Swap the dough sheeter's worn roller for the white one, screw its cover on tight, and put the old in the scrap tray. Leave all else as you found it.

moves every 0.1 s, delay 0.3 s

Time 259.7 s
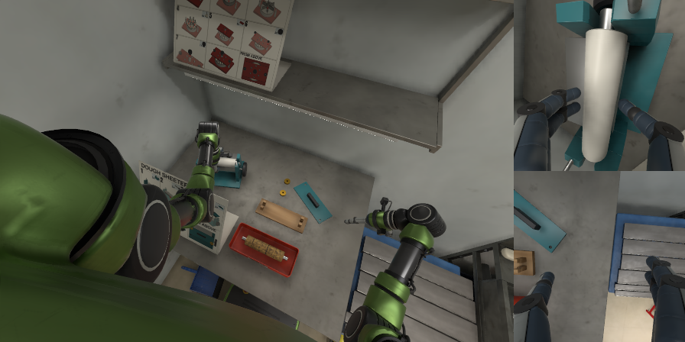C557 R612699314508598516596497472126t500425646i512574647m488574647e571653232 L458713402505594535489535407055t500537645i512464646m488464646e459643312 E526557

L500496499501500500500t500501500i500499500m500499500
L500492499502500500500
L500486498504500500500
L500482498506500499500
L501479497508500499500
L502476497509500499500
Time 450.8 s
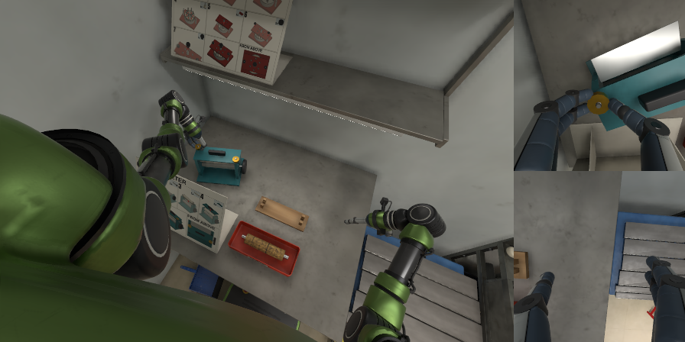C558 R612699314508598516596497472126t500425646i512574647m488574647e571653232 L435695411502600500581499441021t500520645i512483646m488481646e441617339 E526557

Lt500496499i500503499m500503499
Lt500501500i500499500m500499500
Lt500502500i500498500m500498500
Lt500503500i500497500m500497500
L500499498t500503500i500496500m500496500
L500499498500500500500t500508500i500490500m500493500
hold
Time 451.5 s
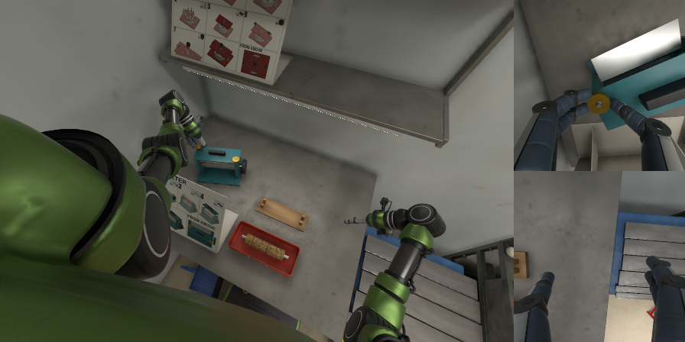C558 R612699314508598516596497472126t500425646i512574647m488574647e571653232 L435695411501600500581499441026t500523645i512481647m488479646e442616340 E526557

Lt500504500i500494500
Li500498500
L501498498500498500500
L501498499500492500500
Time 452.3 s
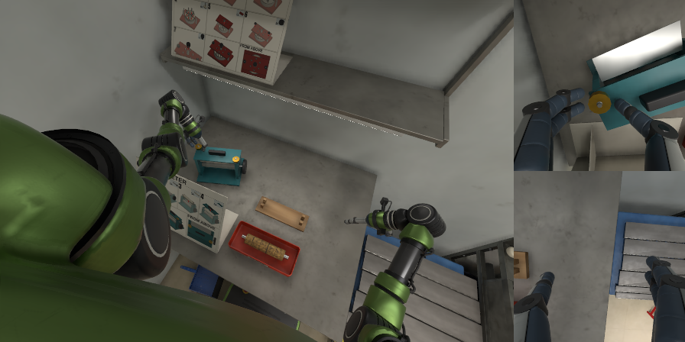C558 R612699314508598516596497472126t500425646i512574647m488574647e571653232 L435695411501600500585499447042t500530645i512471647m488472646e442617339 E526557

L501499498501459500500
L501498498501459500500
L501499498501459500500
L501499498500459500500
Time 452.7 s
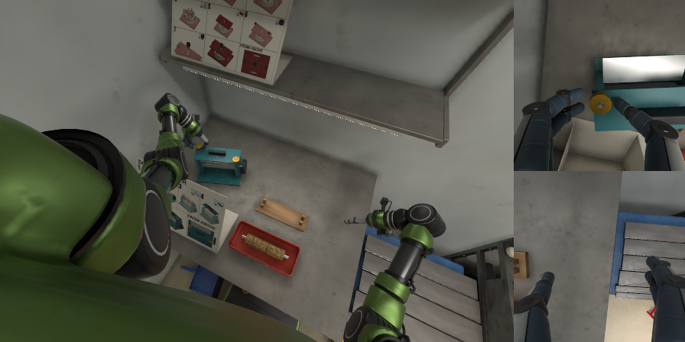C558 R612699314508598516596497472126t500425646i512574647m488574647e571653232 L435694411501600500599499487042t500530645i512471647m488472646e442626331 E526557

L501499498500459500500
L500499498500459500500
L500499498501459500500
L500499498501459500500
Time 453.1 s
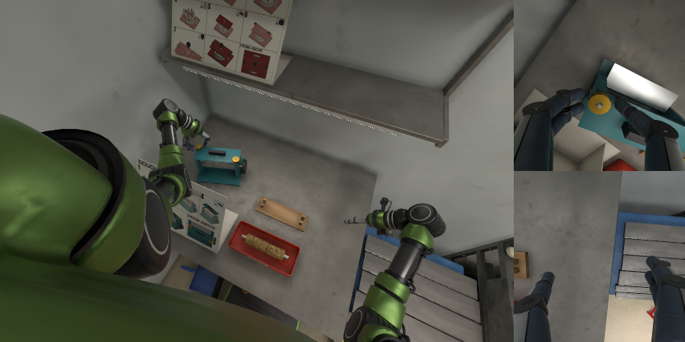C557 R612699314508598516596497472126t500425646i512574647m488574647e571653232 L435694410501600500594500535042t500530645i512471647m488472646e444634322 E526557

L501499498501459500500
L501499498501459500500
L502499498500459500500
L501499499500459500500
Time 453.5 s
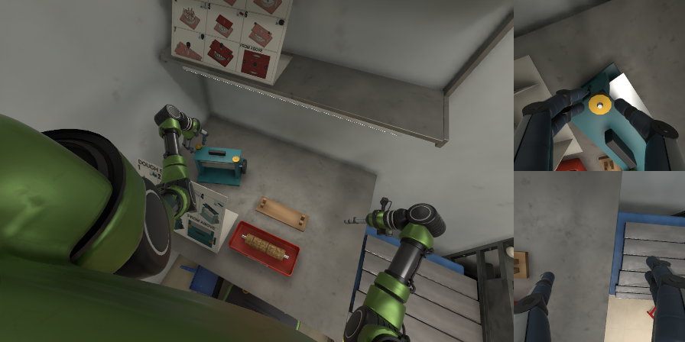C557 R612699314508598516596497472126t500425646i512574647m488574647e571653232 L435695410501600500571499570042t500530645i512471647m488472646e446639316 E526557

L501498500500460500500
L500499500501466501500
L500498500501474501500
L500499500501484501500
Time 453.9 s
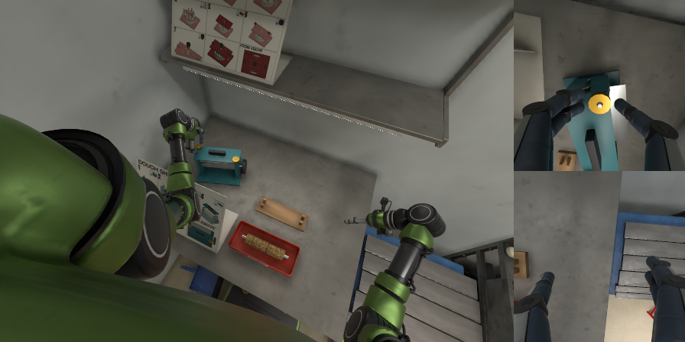C557 R612699314508598516596497472126t500425646i512574647m488574647e571653232 L436695410501600500524500597042t500530645i512471647m488472646e450643310 E526557

hold
hold
hold
hold
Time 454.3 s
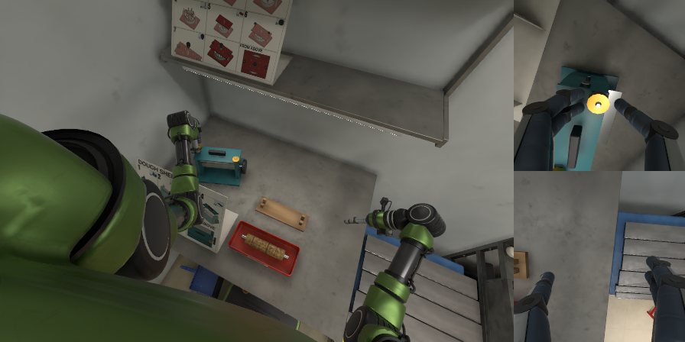C557 R612699314508598516596497472126t500425646i512574647m488574647e571653232 L436694411500600501501499600042t500530645i512471647m488472646e452644309 E526557

hold
Lt500496500i500504500m500503500
Li500505500m500504500
Lt500496500i500505500
Lt500496500i500505500m500504500
Lt500496500i500505500m500504500
Lt500496500i500505500
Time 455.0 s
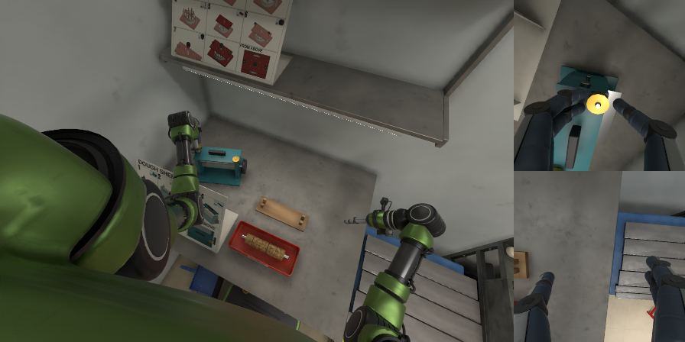C557 R612699314508598516596497472126t500425646i512574647m488574647e571653232 L436694411500600501500499600037t500527645i512474647m488474646e452644308 E526557

Lt500496500i500505500m500504500
Lt500496500i500505500
Lt500499501i500501500m500499501
Lt500495498i500505498m500504499
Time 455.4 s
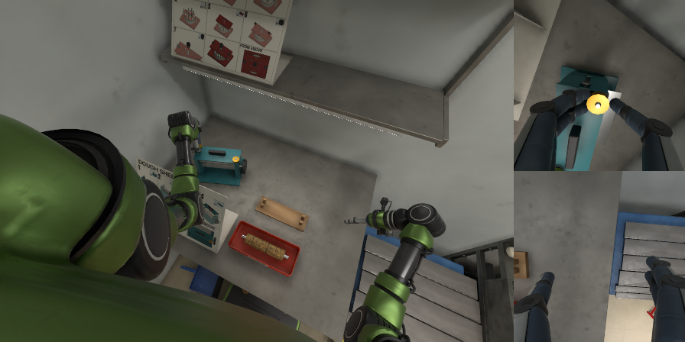C557 R612699314508598516596497472126t500425646i512574647m488574647e571653232 L436694411500600501500499600026t500522645i512480647m488478646e452644308 E526557

Lt500488495i500510496m500509497
Lt500484493i500514495m500513495
L500499498500501500500
L500498498500505500500t500485494m500513496
L500498498500510500500
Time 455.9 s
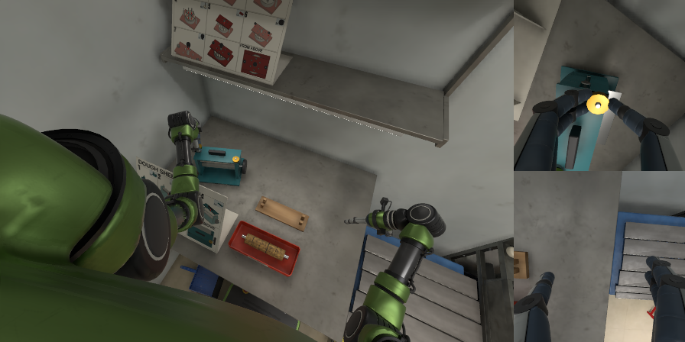C557 R612699314508598516596497472126t500425646i512574647m488574647e571653232 L436695411500600501500499600022t500519644i512482646m488479646e452644308 E526557

L501498498500516500500
L501498498500521500500
L501498498500523500500
L501498498500524499500
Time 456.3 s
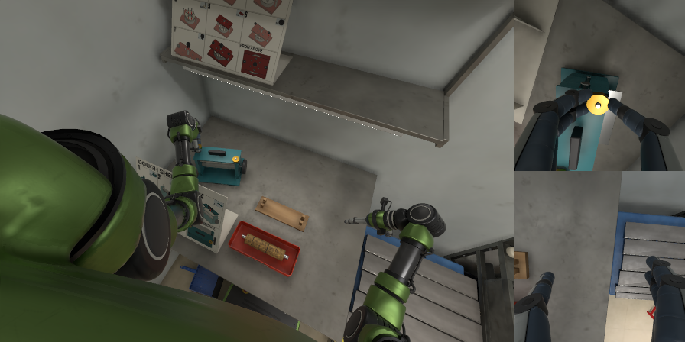C558 R612699314508598516596497472126t500425646i512574647m488574647e571653232 L436695410500600501510499600021t500519644i512482646m488480646e451644309 E526557

L500498498500525499500
L500498498500525499500
L501498498501525500500
L501498498501524500500
